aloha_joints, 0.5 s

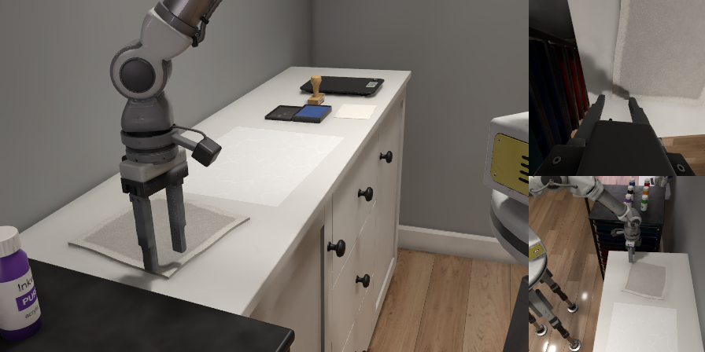R joints -55 60 9 81 -13 40 35, 301 494 835, 0 0 -100, 56 -83 0, 44. Torso joints 354. Camera -356 617 1207, 86 -35 -38, -40 -92 -4
[-0.951, 1.049, 0.160, 1.418, -0.218, 0.693, 0.603, 0.55, 0.354]

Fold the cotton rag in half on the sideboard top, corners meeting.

[-0.945, 1.066, 0.158, 1.415, -0.221, 0.679, 0.596, 0.30, 0.354]
